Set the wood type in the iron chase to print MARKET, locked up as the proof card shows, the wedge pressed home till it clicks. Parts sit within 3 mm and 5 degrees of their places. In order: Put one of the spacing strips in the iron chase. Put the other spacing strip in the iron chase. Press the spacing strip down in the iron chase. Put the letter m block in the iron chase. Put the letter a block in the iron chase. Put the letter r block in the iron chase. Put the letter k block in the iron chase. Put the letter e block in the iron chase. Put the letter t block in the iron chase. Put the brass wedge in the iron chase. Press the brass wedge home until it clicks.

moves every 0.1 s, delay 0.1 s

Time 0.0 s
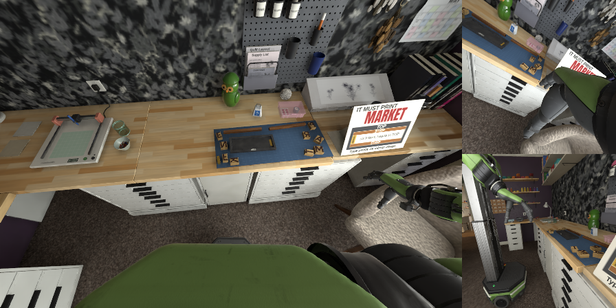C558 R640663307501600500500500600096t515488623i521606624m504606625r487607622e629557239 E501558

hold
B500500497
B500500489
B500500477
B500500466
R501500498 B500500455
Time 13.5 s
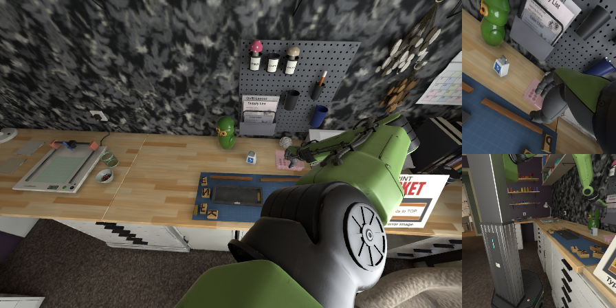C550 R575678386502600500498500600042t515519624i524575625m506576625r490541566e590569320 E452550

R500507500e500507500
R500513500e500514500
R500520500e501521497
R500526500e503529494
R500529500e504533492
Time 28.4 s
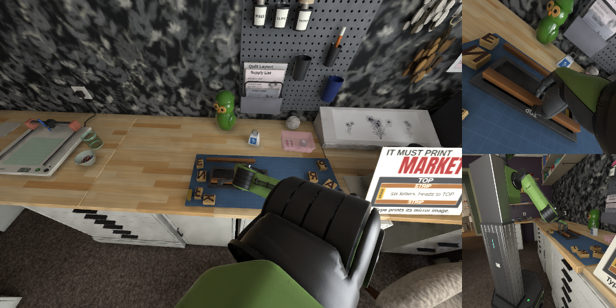C550 R507671353501600500505500600014t515532624i523561625m506561624r490542556e576617293 E452550

R500504500e501505501
R500504500e501505501
R500503499e501504500
R500502500e501504501
R500502500e501503501
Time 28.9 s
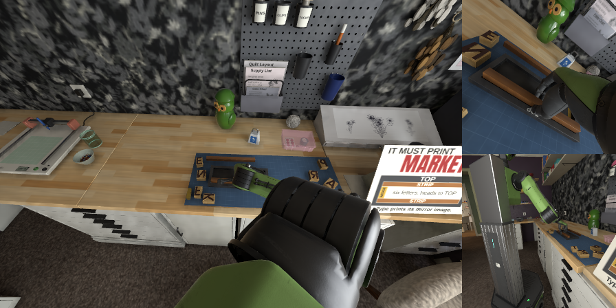C550 R507671353501600500505500600014t515532624i523561625m506561624r490542556e576617293 E452550

R500500500
hold
hold
hold
hold
hold
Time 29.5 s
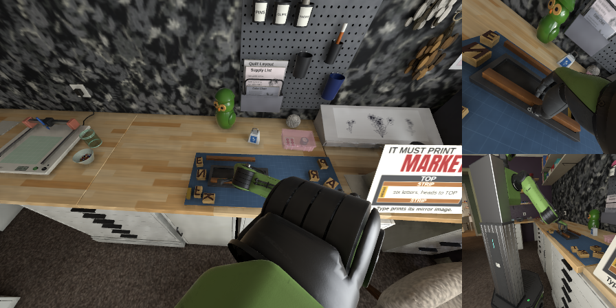C550 R507670353501600500505500600014t515532624i523561625m506561624r490542556e576617293 E452550

R500500501500501500500
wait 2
Rt501509498i500496499m499496499
Rt500503500i500498500m500499500
Rt500499500i500501500m500501500
Rt500498500i500502500m500502500
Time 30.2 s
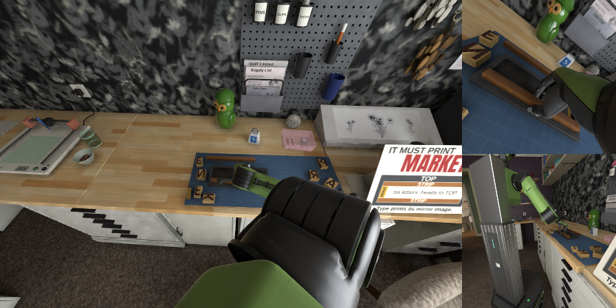C550 R507670353501600500506500600015t515532624i524562625m506562625r490542556e575617293 E452550

Rt500496500i500503500m500503500
Rt500495500i500504500m500504500
Rt500486500i500511500m500511500r500499504
Rt500485500r500499505
Rt500486500i500507500m500507500r500499505
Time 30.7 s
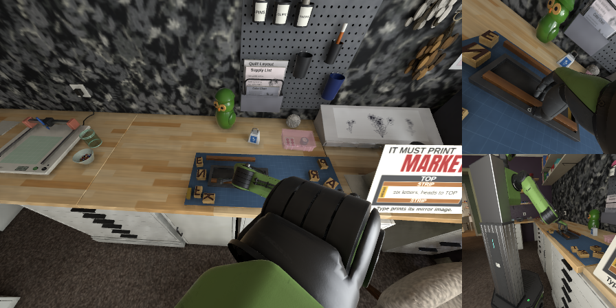C550 R507670353501600500506500600033t515523624i524570625m506571625r490542558e576617293 E452550

Rt500497500r500499506
Rt500502500i500501500r500499505
hold
hold
R500500499
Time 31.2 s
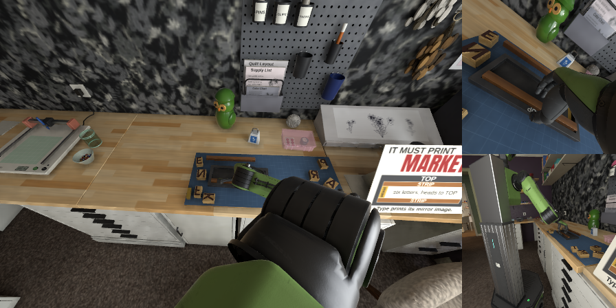C550 R507670353501600500506500600042t515518624i524575625m506575625r490540566e576617293 E452550

hold
R500500498
R500499497499500500500
R499500497
R499500497
R499501498
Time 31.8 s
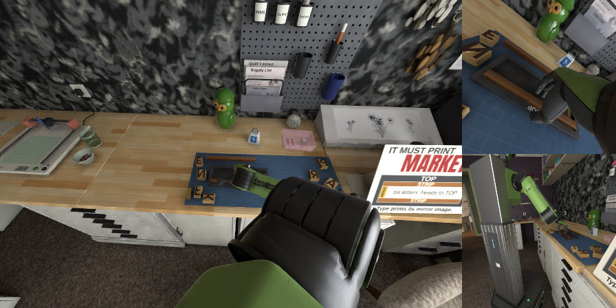C550 R507670352501600499506501600042t515518624i524575625m506575625r490540566e576617292 E452550

R500502498499500500500
R500503499
R500503499
R500502498499500500500
R500502497
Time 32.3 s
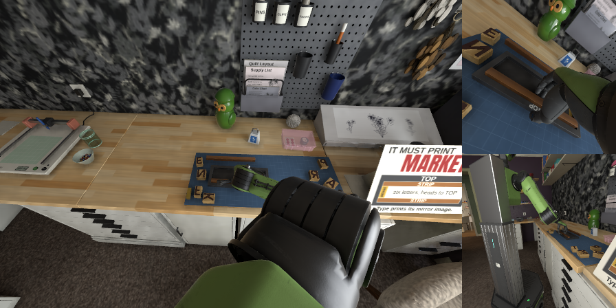C550 R507671351501600498506502600042t515518624i524575625m506575625r490540566e575618291 E452550

R500502497
R500501497
R500500497499500500500
R500499497
R500499497
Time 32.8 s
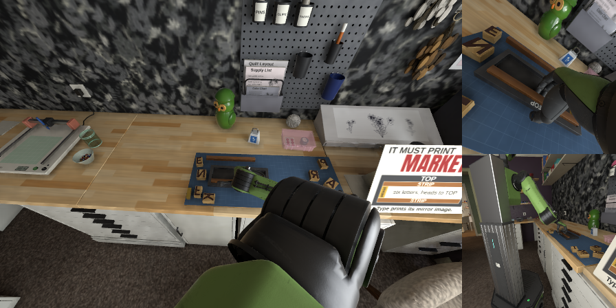C550 R507672349501600497506503600042t515518624i524575625m506575625r490540566e575618290 E452550

R500500498
hold
hold
hold
R500499501
R500499502
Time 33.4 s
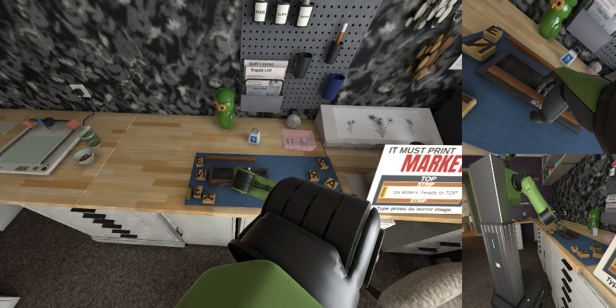C550 R507672349501600497506503600043t515518624i524576625m506576625r490540566e575618290 E452550

R499499502
hold
hold
hold
R500498500e501496500
R500493500e501491500
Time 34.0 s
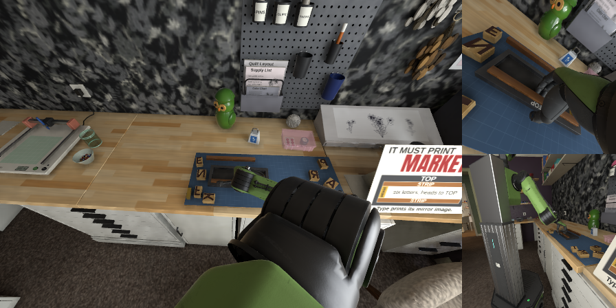C550 R507672349501600497506503600042t515518624i524575625m506575625r490540566e575618291 E452550

R501486500e501485500
R501480500e501480500
R500474500e501476501
R500470500e502475503
R500472501e502475502
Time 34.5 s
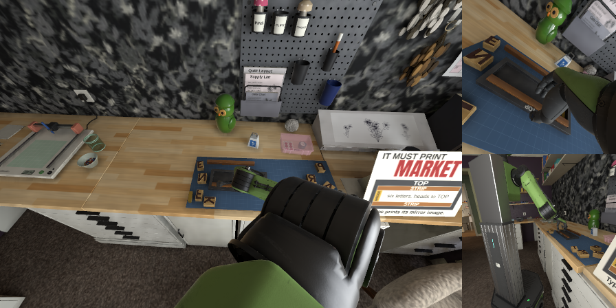C550 R507671349501600497506503600042t515518624i524575625m506575625r490540566e575618291 E452550

R500475501e501477501
R500477500e501477500
R500477500e501477500
R500477500e501477500
R500477500e501477500
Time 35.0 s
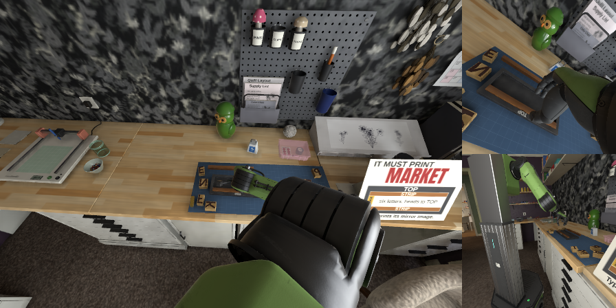C550 R507671349501600498506502600042t515518624i524575625m506575625r490540566e575618291 E452550

R500479500e500478500
R500483500e500478498
R500489501e500486500
hold
hold
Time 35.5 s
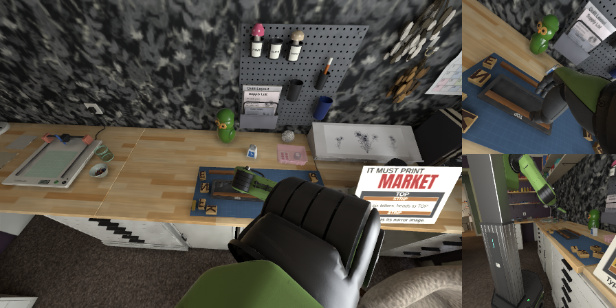C550 R507672350501600497506503600042t515518624i524575625m506575625r490540566e575618291 E452550

R499503506501500500500
R497507514
R496512523
R495516529501501500500
R495517532501500500500
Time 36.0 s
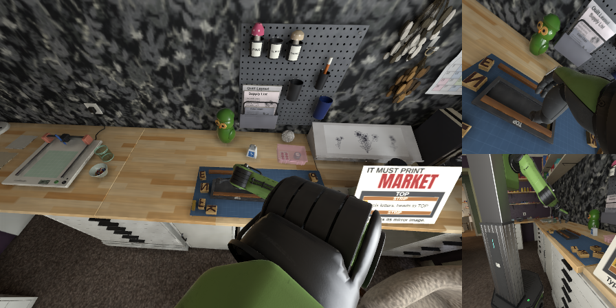C550 R506677359501600498506502600042t515518624i524575625m506575625r490540566e570621293 E452550

R496517531
R497516529501500500500
R497515527501500500500
R497515527
R496515527501499500500
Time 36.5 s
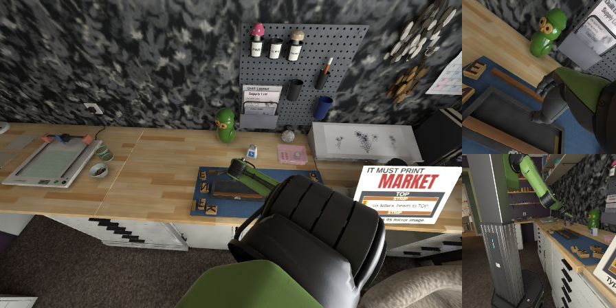C550 R503687374501600499506501600042t515518624i524575625m506575625r490540566e559625298 E452550

R494514525
R493513524
R493512522500499500500
R494511519
R495508515501499501500
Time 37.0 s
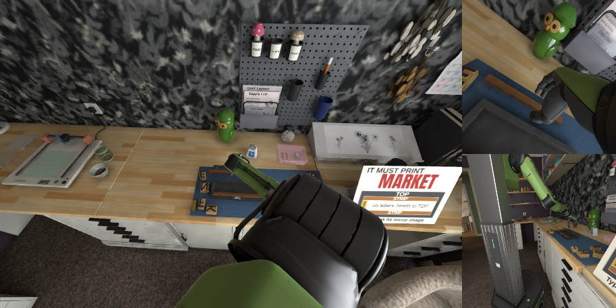C550 R499694386501600499504501600042t515518624i524575625m506575625r490540566e547626304 E452550

R496505510
R498502505500499500500
hold
hold
hold
hold
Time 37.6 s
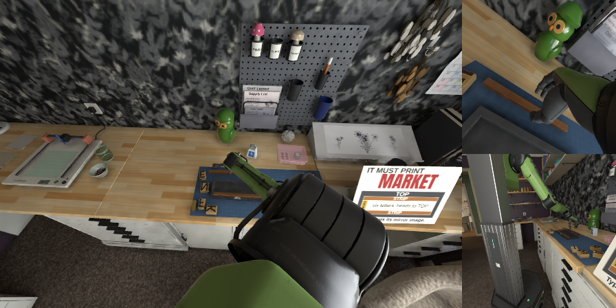C550 R498696389501600500503500600042t515518624i524575625m506575625r490540566e544626306 E452550

R501501500
R500505500e501506500
R500513500e500514500
R499519500e500520500
R499521500e500521500
R499517500e501519500
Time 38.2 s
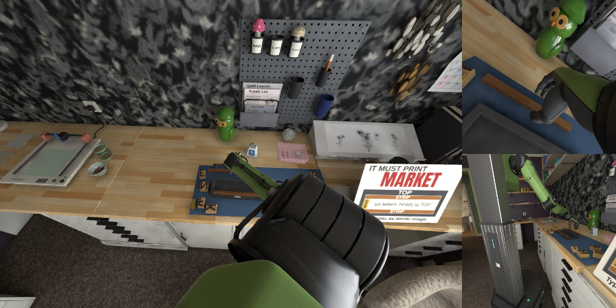C550 R498696389501600500503500600042t515518624i524575625m506575625r490540566e544627306 E452550

R500509500e501511500
hold
hold
hold
hold
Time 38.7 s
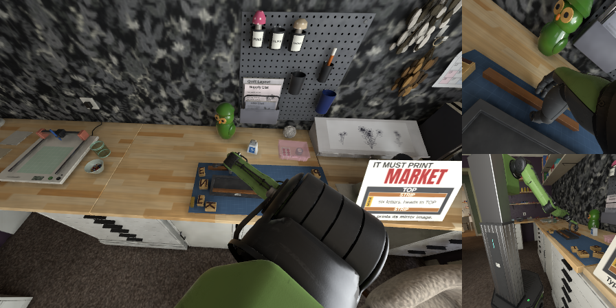C550 R498696389501600500503500600042t515518624i524575625m506575625r490540566e544626306 E452550

Rt500502500i500498500m500498500
Rt500504500i500496500m500495500
Ri500496500
Rt500504500i500496500m500495500
Ri500496500m500495500
Rt500503500i500496500m500495500
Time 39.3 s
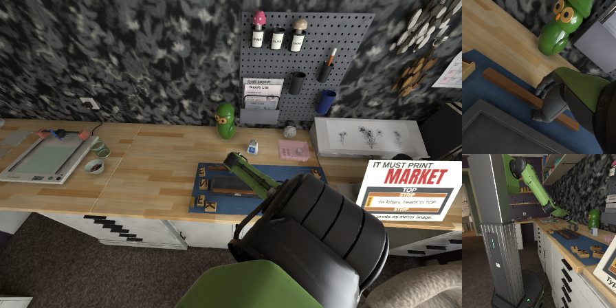C550 R498696389501600500503500600031t515523624i524569625m506568625r490540566e544626306 E452550

Rt500503500i500496500m500495500
Ri500496500m500495500
Rt500503500i500496500m500495500
Rt500503500i500496500m500495500
Rt500503500i500496500m500495500
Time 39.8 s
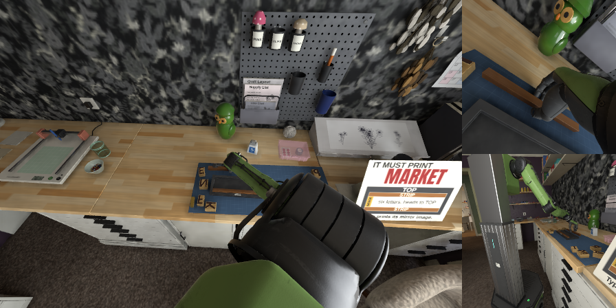C550 R498696389501600500503500600020t515527624i524563625m506561625r490540566e544626306 E452550

Rt500503500i500495500m500495500
Rt500504500i500495500m500497500
Rt500499500i500495500m500500499
Rt500501500i500499500m500497499
Rt500507499i499498499m500495498r500500499
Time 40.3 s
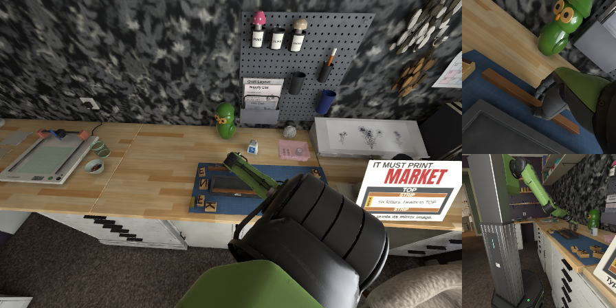C550 R498696389501600500503500600016t515527624i524558626m506558626r490540566e544626306 E452550

Rt501514497i499496498m500493498r500500497
Rt501516496i499494498m499493497
Ri499494498r500500497
Rt501515496i498493498m499491497r500500497
hold
Ri499493498r500500497
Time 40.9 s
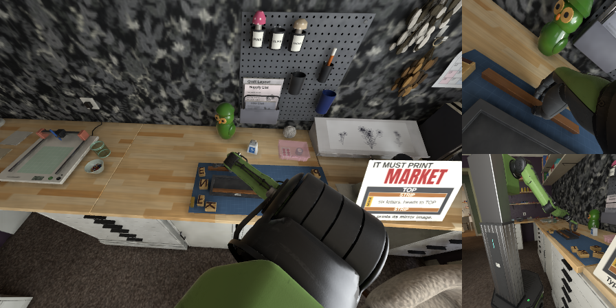C550 R498696389501600500503500600013t515529624i523558625m506557626r490540561e544626306 E452550

hold
Rm500492496r500501497
R500496500e500496500
R500489500e500489500
R500482500r500501499e500483500
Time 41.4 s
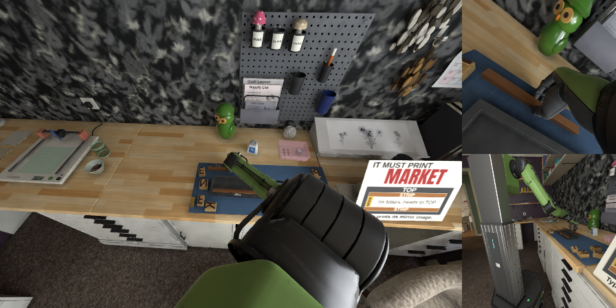C550 R498696389501600500503500600013t515529625i524557625m506557626r490541557e544625306 E452550

R500482499e500483500
R500488500e500489500
R500496500
hold
hold
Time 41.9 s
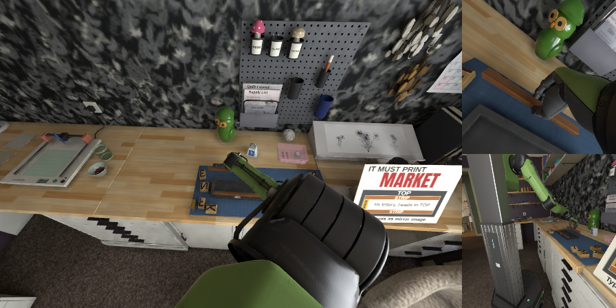C550 R499696389501600500503500600013t515529625i524557625m506557626r490542556e544626306 E452550

hold
R502498497
R505497494500501500500
R508496489
R509494485500500499500
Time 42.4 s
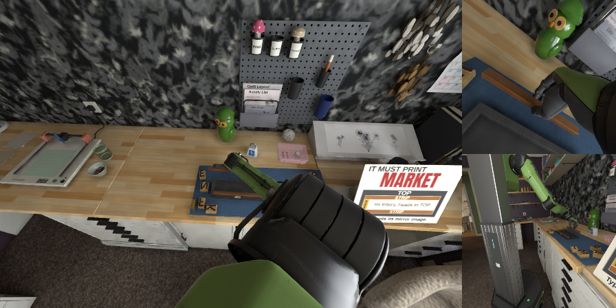C550 R500695386501600500504500600013t515529625i524557625m506557626r490542556e547626304 E452550

R510493484
R510493483
R509494482
R508494482
R508494482499500499500
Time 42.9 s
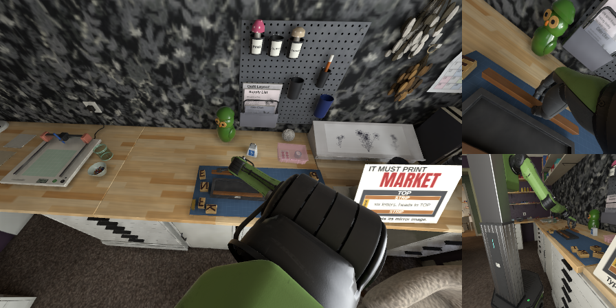C550 R505692378502600500504500600013t515529625i524557625m506557626r490542556e558625299 E452550

R507494482
R505495486
R504496490
R502498494
hold
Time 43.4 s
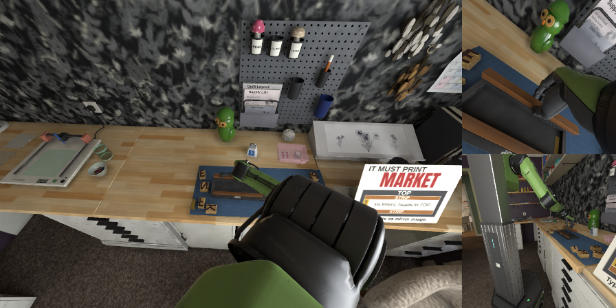C550 R509689371503600500504500600013t515529625i524557625m506557626r490542556e564623296 E452550

hold
hold
hold
R500505500e500506500
R500513500e500514500
R500520499e500520500
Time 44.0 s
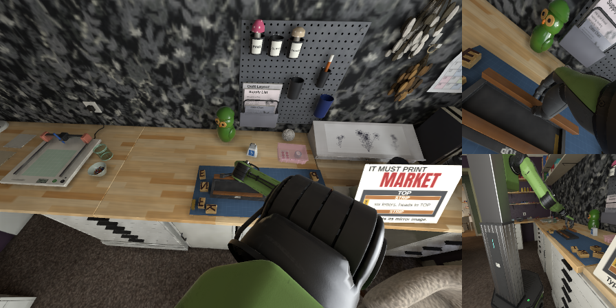C550 R509689371503600500504500600013t515529625i524557625m506557626r490542556e564623297 E452550

R499521500e500522500
R499517500e500518500
R499508500e500510500
R500501499
hold
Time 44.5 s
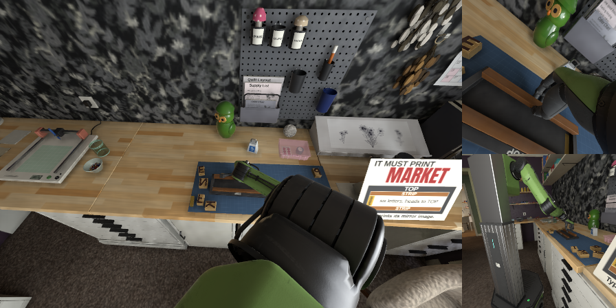C550 R508689371503600500504500600013t515529625i524557625m506557626r490542556e564623296 E452550

hold
hold
R501500499
R501500499501499501500
R501500499
Rt501516495r500501499
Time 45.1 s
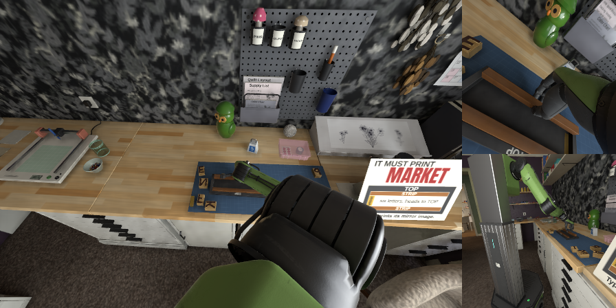C550 R509689370502600500503500600013t515529625i524557625m506557626r490542556e565622296 E452550

hold
hold
hold
R500501500
R500502500
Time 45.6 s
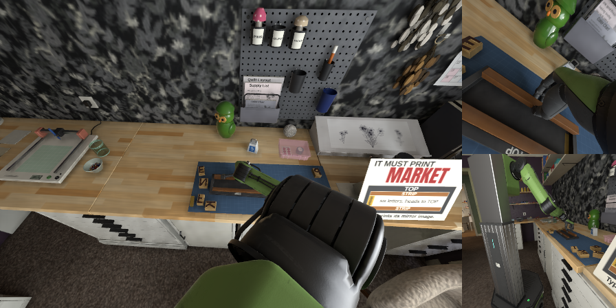C550 R509689370502600500503500600013t515529624i524558626m506557626r490543555e565622296 E452550

R500503500e500504500
hold
R500501499
hold
hold
Rt501514496i499494498m500493497
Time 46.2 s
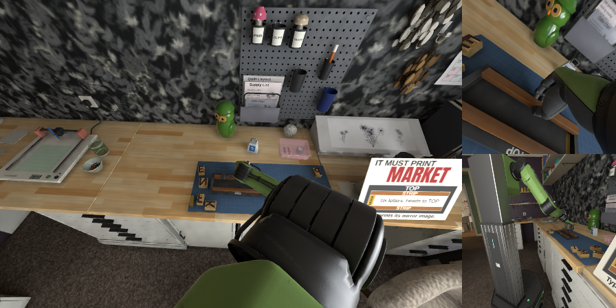C550 R509689370502600500503500600013t515529624i524558626m506557626r490543555e565622296 E452550

Rt500506499i499497499m500497499
Rt500499500i500501500m500501500
Rt500498500i500502500m500502500
Rt500497500i500503500m500503500
Rt500497500i500504500m500504500
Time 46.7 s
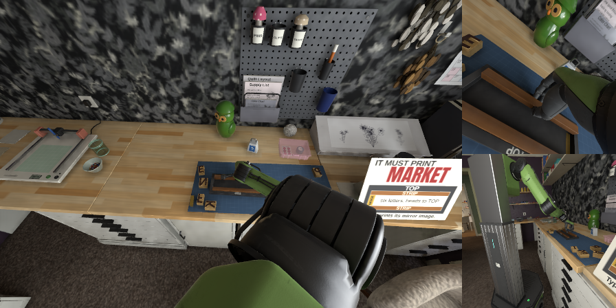C550 R509689370502600500503500600019t515526625i524560626m507560626r490543555e565622296 E452550

Rt500492500i500511500m500512500r500499503
Rt500490500i500514500m500515499r500497506
Rt500494500r500497507
Rr500499506
Rr500500504
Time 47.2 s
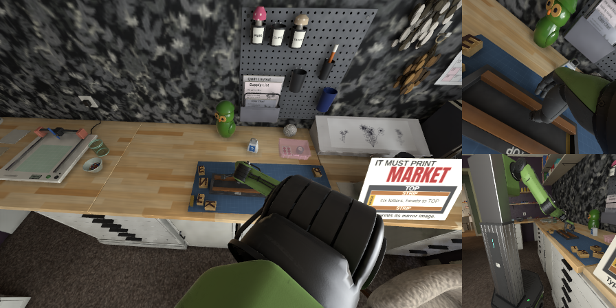C550 R509689370502600500503500600042t515518625i524575626m507575625r490540563e565622296 E452550

Rt500501500r500500503
hold
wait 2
R499500500
R498501501
R497501501
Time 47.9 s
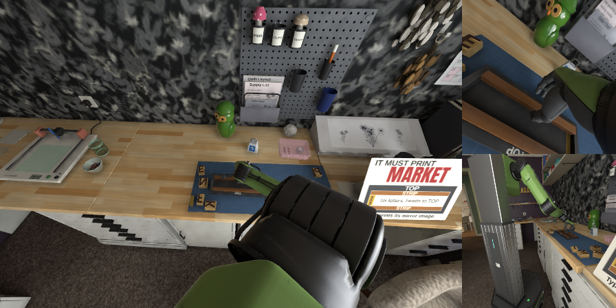C550 R509689370502600500503500600042t515518625i524575626m507576625r490540566e565623296 E452550

R497500501
R497500501
R497501502500500500500
R498502501
R498502501
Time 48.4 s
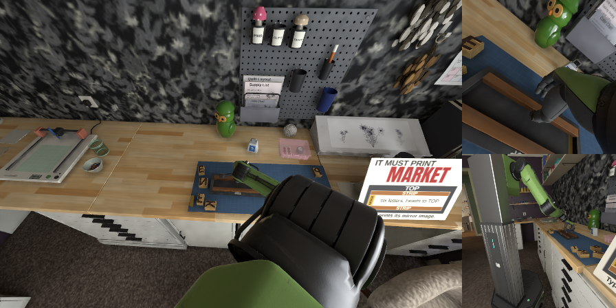C550 R507690371502600500503500600042t515518625i524575626m507576625r490540566e563623296 E452550

R498502501500500500500
R498502501
R498502501
R498502502
R498502502
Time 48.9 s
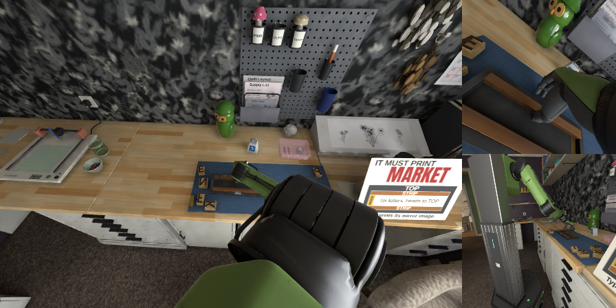C550 R506691372502600499503501600042t515518625i524575626m507576625r490540566e561624297 E452550

R499501502
R500500503
R501500503
R501500502
hold
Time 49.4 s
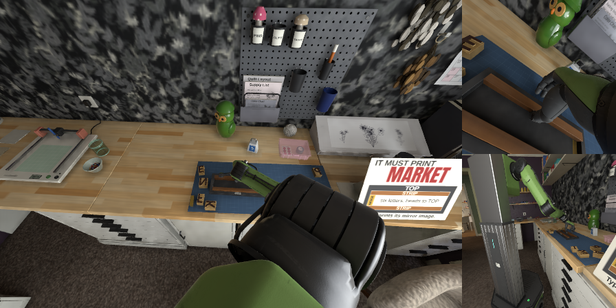C550 R506691373502600500503500600043t515517625i524575626m507576625r490540566e560624297 E452550

R500499501
hold
hold
R500499499t499502499
R500498498
R500499498t499502499
